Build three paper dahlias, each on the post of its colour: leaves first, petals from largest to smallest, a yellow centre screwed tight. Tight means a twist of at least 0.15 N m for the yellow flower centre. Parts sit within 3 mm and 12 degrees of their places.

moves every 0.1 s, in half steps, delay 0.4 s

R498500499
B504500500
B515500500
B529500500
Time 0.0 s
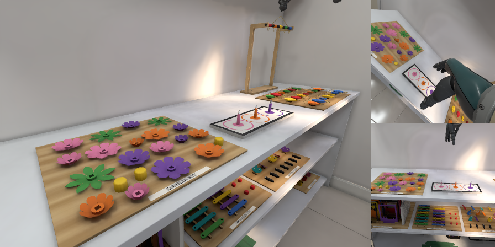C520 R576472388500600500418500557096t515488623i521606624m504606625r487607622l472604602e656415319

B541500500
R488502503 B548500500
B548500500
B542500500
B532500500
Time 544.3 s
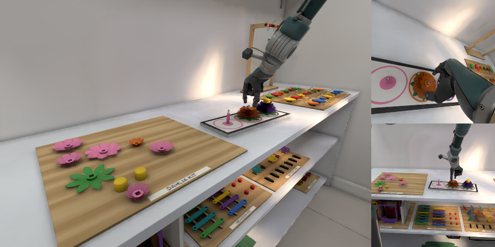C520 R559545427494600496479502598034t515513624i515580625m506544574r490541566l478540560e602427376

R459490475501508498500
R450492469501510498500
R443496466501512498500
R432500461501514498500
R423500457500516500500
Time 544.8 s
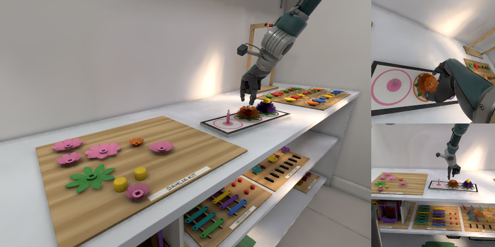C520 R554544425494600496484502599034t515513624i515580625m506544574r490541566l478540560e601427376

R418500452500518500500
R417500451501518498500
R415500451501518498500e456570515
R415500451501518498500
R415500451501518498500
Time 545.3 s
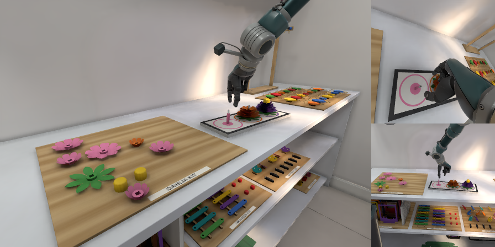C520 R535543415495600498497502600034t515513624i515580625m506544574r490541566l478540560e597439379

R417502450499518497500
R417502450501518498500
R419504450501518498500e420568501
R419504450501518498500
R418502452501518498500
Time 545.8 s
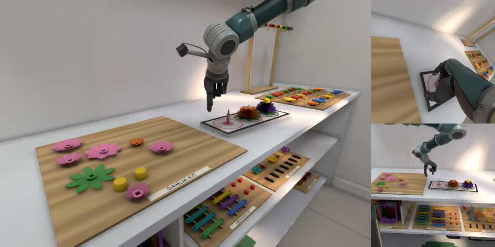C520 R512543402496600499514502599034t515513624i515580625m506544574r490541566l478540560e583459382

R420504453501518498500
R422508454501518498500
R426514456501518498500e409542474
R428520456501518498500
R435524460501516498500
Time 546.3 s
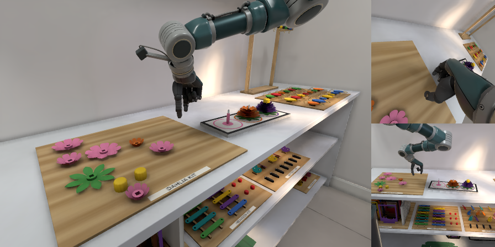C520 R490544390498600499531501595034t515513624i515580625m506544574r490541566l478540560e560476380

R442526463501514498500
R450524469500512500500
R459520475500510500500
R468516479502508501500
R474512484502506501500
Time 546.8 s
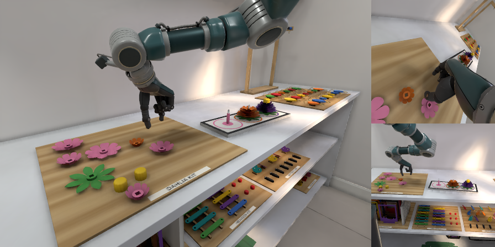C520 R471549379500600500546500589034t515513624i515580625m506544574r490541566l478540560e537487372

R483508488
R490504493500502500500e486496498
R495502496
hold
hold
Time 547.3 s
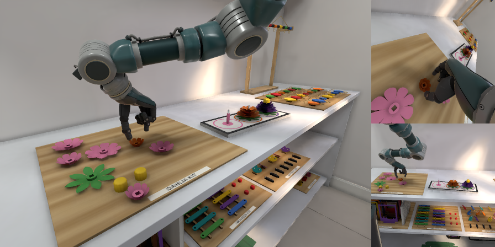C520 R461554374500600500553500585034t515513624i515580625m506544574r490541566l478540560e527490366

hold
R501500498t500501500i500499500
R501504498t501509499i501491499m500500499r500500499l500500499
R502508496t500502500i500498500m500500501r500499500l500499500
R502510496t500507500i500493500m500500499
R501508498t499498501i499502501m500500501r500500501
R501508498i500501500
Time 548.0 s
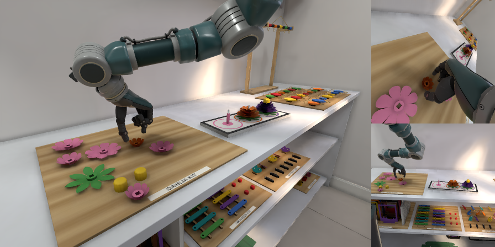C520 R460555374500600500553500585033t515514624i515580625m506544574r490541566l478540560e526490366

R501508498
R501508498t500499500
R501508498
R501508498
R499506497
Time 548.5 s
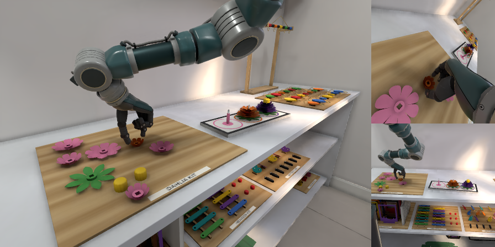C520 R460558374500600500553500585028t515517625i515576626m506544575r490540566l478539560e526491365

R500504496
hold
R501502498
hold
hold
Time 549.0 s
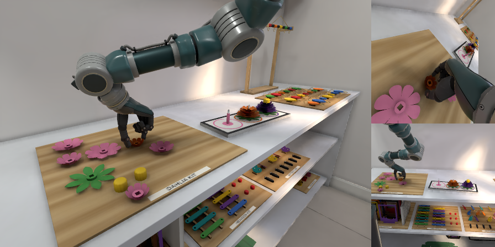C520 R460560374500600500553500585029t515517625i515577625m506544575r490540566l478539560e526491364

hold
Rt500506500i500495500
hold
hold
Rt500501500i500499500
Rt500502499i500497499m500500498r500500498l501501499
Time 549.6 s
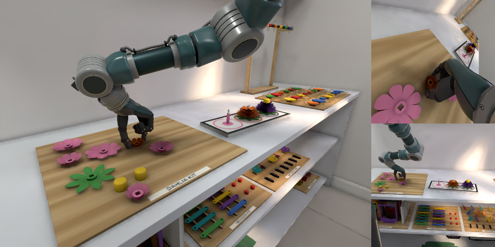C520 R460561374500600500553500585027t515518625i515576625m506544575r490540566l478539560e526491364

Rt500503499i500496499m500500497r500500497l501501498
Rt500504499m500500497
Ri500497500m500500497r500500498l500500498
hold
hold
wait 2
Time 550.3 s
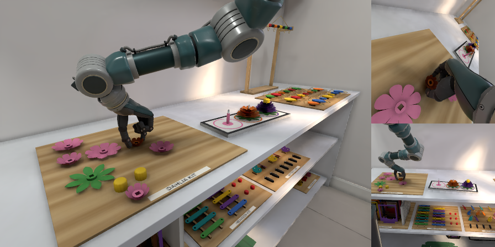C520 R460561374500600500553500585022t515521624i515573625m506544572r490540564l479540558e526491364

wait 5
R502496496
R502494496
R501492498
R501484498
R501474498
R506464501500498500500
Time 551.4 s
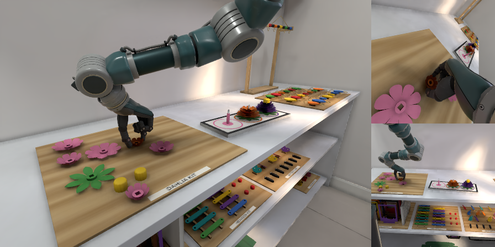C520 R460560374500600500553500585022t515521624i515573625m506544570r490540563l479539557e526491364

R515460505500496500500
R529456513500494500500
R543454522500494500500
R555456529502494501500e558470542
R564462533502494501500
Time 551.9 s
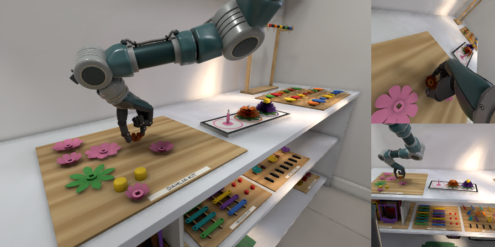C520 R461554374500600500552500585022t515521624i515573625m506544570r490540563l479539557e529489367

R572470539500492500500
R580476542500492500500
R583484544500492500500
R585492545500492500500
R586496543500492500500e588448520
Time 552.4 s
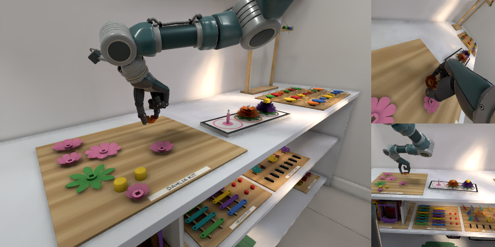C520 R473544380499600501548500588022t515521624i515573625m506544570r490540563l479539557e541484375

R586498543502492501500
R584498542502492501500
R583498544500490500500
R581498543500490500500
R581498545502492501500
